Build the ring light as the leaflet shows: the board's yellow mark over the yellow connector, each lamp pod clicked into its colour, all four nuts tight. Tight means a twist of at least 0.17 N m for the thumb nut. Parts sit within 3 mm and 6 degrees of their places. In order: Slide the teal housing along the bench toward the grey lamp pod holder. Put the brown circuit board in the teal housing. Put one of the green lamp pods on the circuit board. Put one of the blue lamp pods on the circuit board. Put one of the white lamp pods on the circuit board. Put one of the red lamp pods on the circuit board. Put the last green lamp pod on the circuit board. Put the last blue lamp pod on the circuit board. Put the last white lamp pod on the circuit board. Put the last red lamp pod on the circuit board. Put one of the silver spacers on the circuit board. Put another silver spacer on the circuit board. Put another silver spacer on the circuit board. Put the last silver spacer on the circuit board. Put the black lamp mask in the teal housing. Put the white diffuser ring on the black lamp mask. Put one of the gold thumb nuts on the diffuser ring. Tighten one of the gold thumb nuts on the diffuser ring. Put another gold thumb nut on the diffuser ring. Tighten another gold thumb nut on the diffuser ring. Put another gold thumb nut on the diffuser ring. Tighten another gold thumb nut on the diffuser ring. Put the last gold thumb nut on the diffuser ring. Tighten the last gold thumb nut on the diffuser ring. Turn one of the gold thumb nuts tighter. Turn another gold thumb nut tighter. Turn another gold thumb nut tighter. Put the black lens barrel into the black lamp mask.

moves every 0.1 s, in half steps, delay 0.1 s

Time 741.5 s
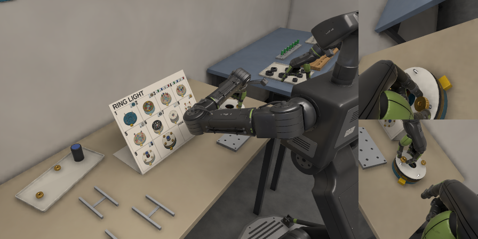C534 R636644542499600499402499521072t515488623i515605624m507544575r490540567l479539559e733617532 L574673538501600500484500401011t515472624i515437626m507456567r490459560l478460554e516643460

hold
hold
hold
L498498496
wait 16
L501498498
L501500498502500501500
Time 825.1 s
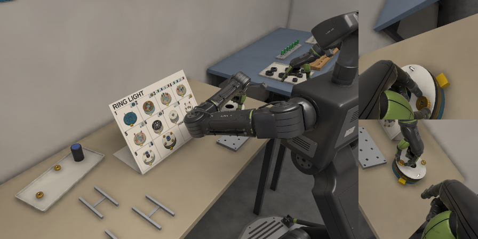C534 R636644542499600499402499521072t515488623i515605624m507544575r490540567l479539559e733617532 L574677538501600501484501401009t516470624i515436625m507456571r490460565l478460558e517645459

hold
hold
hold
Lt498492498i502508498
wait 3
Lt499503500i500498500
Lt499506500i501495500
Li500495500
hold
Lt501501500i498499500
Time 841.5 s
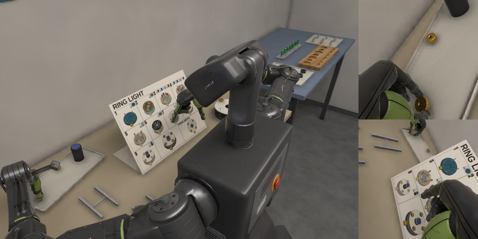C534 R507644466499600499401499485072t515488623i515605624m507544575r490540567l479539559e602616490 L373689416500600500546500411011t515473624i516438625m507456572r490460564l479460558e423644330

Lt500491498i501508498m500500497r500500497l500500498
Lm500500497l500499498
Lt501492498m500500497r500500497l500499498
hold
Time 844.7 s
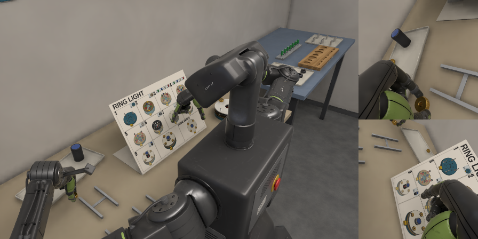C534 R507644466499600499401499485072t515488623i515605624m507544575r490540567l479539559e601617490 L415673400500600501521501402011t515472624i515438626m507456565r490458558l478459553e427637303

L580496481500518497500
L570496483500516500500
L558498487500514500500
L538498492499508498500
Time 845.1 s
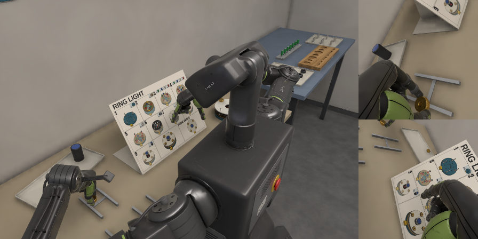C534 R507644465499600499401499485072t515488623i515605624m507544575r490540567l479539559e601617490 L432672396500600501508501400011t515472624i515438626m507456565r490458558l478459553e429636297

L522496493499504498500
L512496496
L503498498502502499500
hold
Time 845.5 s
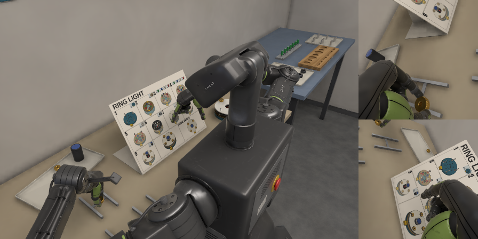C534 R507644465499600499401499485072t515488623i515605624m507544575r490540567l479539559e601617490 L436672395501600500505500400011t515472624i515438626m507456565r490458558l478459553e430636296

L499498498500500500500
hold
hold
B496494497
B489482492
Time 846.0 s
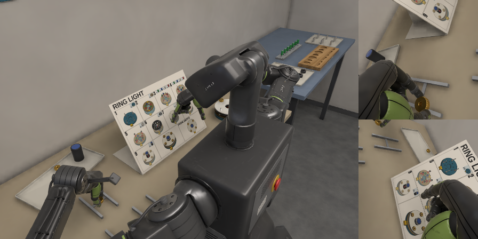C534 R507644465499600499401499485072t515488623i515605624m507544575r490540567l479539559e601617490 L436672395501600501505501400011t515472624i515438626m507456565r490458558l478459553e430636296

B480469486
B474460481
B471455478
B470454478
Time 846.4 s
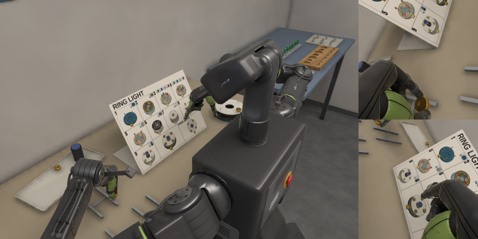C534 R523644471499600499401499489072t515488623i515605624m507544575r490540567l479539559e621617492 L450672404501600501501501400011t515472624i515438626m507456565r490458558l478459553e440636306

B473458480
B478467484
B486478490
B494490496
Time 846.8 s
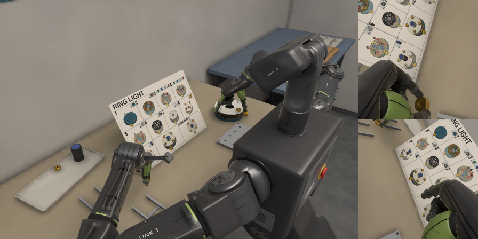C534 R552644480498600499400498495072t515488623i515605624m507544575r490540567l479539559e647617495 L474672417500600500495500400011t515472624i515438626m507456565r490458558l478459553e457636319

B500494497
B503488494
B503478491
B503468487
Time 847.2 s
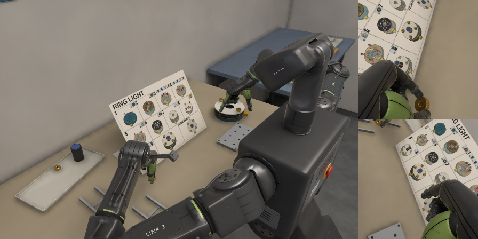C534 R555644481499600500400499497072t515488623i515605624m507544575r490540567l479539559e653617497 L476673420501600501494501400011t515472624i515438626m507456565r490458558l478459553e460636323

B504459483
B505452480
B505447478
B505443476
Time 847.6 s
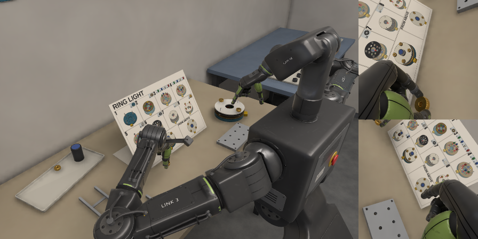C534 R572644497499600499400499502072t515488623i515605624m507544575r490540567l479539559e669617506 L490672440501600501488501401011t515472624i515438626m507456565r490458558l478459553e467636343

B506440475
B506439474
B506439474
B505441475
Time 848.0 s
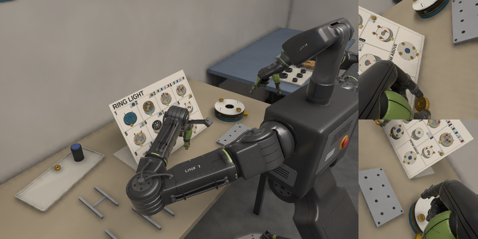C534 R596644518499600499400499509072t515488623i515605624m507544575r490540567l479539559e694617519 L511672467501600501481501402011t515472624i515438626m507456565r490458558l478459553e481636372

B505445477
B505450479
B505457482
B504464485
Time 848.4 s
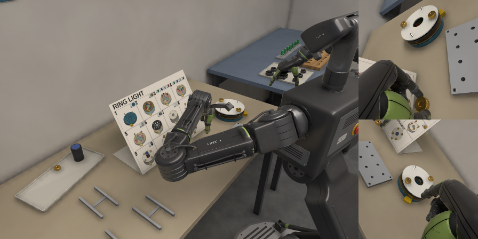C534 R622645536498600499401499517072t515488623i515605624m507544575r490540567l479539559e719617530 L533672491501600500474500403011t515472624i515438626m507456565r490458558l478459553e496636398

B503472488
B502482492
B501492497
hold
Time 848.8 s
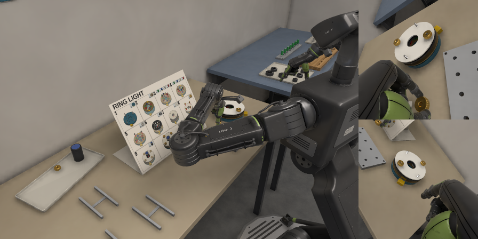C534 R636645544498600499402499520072t515488623i515605624m507544575r490540567l479539559e732617535 L545672503501600500470500405011t515472624i515438626m507456565r490458558l478459553e504636411

hold
hold
hold
hold
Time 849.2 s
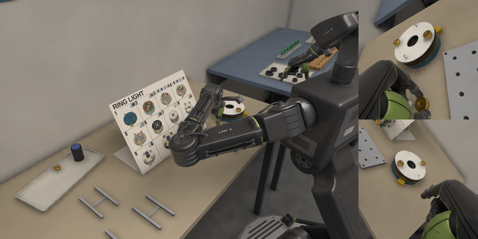C534 R635644544499600500402499520072t515488623i515605624m507544575r490540567l479539559e733617535 L544672502501600500470501404011t515472624i515438626m507456565r490458558l478459553e504636411

hold
L501498498
hold
hold
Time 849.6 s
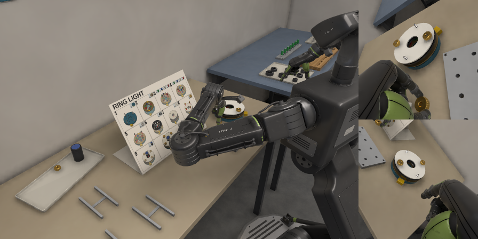C534 R635644544499600499402499520072t515488623i515605624m507544575r490540567l479539559e733617535 L545672503501600500470501405011t515472624i515438626m507456565r490458558l478459553e504636412

hold
hold
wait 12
L506496506
L512492515
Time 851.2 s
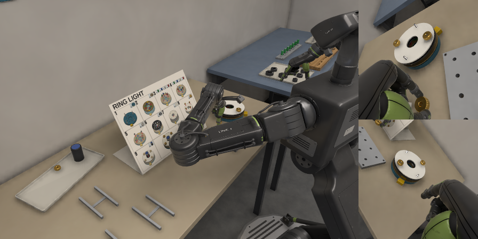C534 R635644544499600499402499520072t515488623i515605624m507544575r490540567l479539559e733617535 L544672503501600500470501405011t515472624i515438626m507456565r490458558l478459553e504636412

L518484531
L525478545
L533474558
L540474567
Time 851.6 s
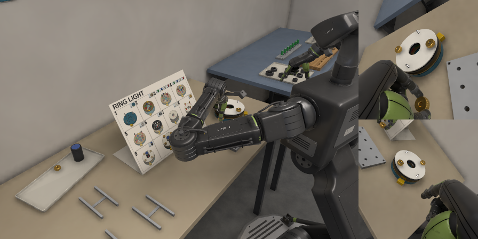C534 R635644544499600499402499520072t515488623i515605624m507544575r490540567l479539559e733617535 L548669509501600500470501405011t515472624i515438626m507456565r490458558l478459553e504638421

L541480573
L541488575500498500500
L543496576502496501500
L545502578502496501500
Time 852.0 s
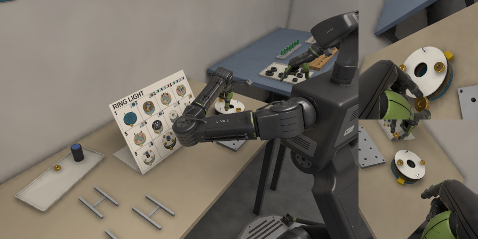C534 R635644544499600499402499520072t515488623i515605624m507544575r490540567l479539559e733617535 L557666525501600500471500404011t515472624i515438626m507456565r490458558l478459553e507640443

L546504576502496501500
L546502576502496501500
L544500575502496501500e542492574
L542500571503496499500
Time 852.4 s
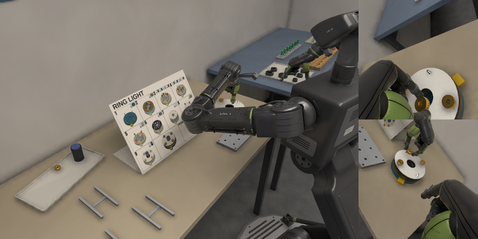C534 R635644544499600499402499520072t515488623i515605624m507544575r490540567l479539559e733617535 L567667543501600500474500404011t515472624i515438626m507456565r490458558l478459553e516641462

L534502561503496499500
L527506547
L517514528
L507522514
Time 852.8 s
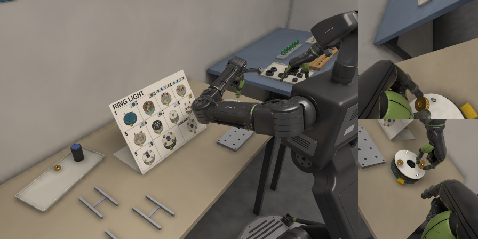C534 R635645544499600499402499520072t515488623i515605624m507544575r490540567l479539559e733617535 L576668557500600500476500403011t515472624i515438626m507456565r490458558l478459553e525639474

L502524504
L499520497
hold
L499502497
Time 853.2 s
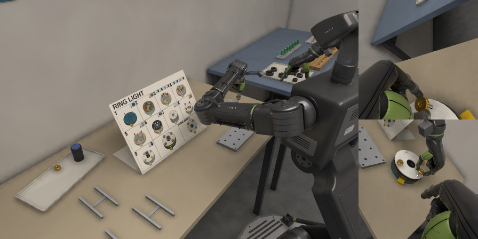C534 R635644544499600499402499520072t515488623i515605624m507544575r490540567l479539559e733617535 L577673559501600500476500403011t515472624i515438626m507456565r490458558l478459553e527642475

hold
hold
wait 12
L501498498
hold
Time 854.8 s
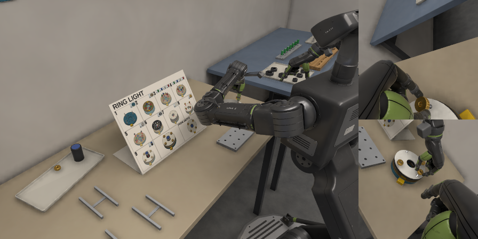C534 R635644544499600499402499520072t515488623i515605624m507544575r490540567l479539559e733617535 L577673559501600500476501403011t515472624i515438626m507456565r490458558l478459553e527642475

L503500499501498503500
L503502499
L504502498
L501502498
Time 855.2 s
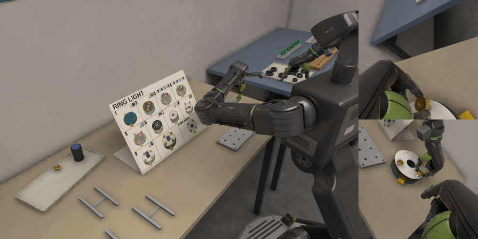C534 R635644544499600499402499520072t515488623i515605624m507544575r490540567l479539559e733617535 L577674560499600500477500403011t515472624i515438626m507456565r490458558l478459553e527642475

L499500497
L499500497
L499502497
hold
